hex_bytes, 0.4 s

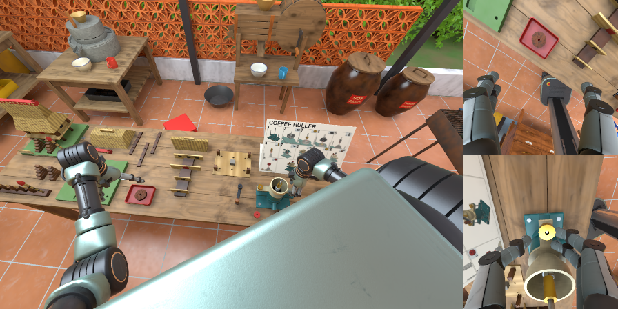R 275 783 323, 0 100 -1, -9 -1 -100, 33, tips 0 -24 146, 12 29 148, -12 24 147. L -430 668 270, 0 100 0, 90 0 44, 126, tips 0 75 145, 12 -74 147, -12 -74 147. Base. Head -26 57. Camera 1680, 0 84 54, 100 0 0

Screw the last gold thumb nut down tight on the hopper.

8D395180C800800800C4C8008008008007F57F88008188058067F1807800800800000800800800800800800800800800803801804800800
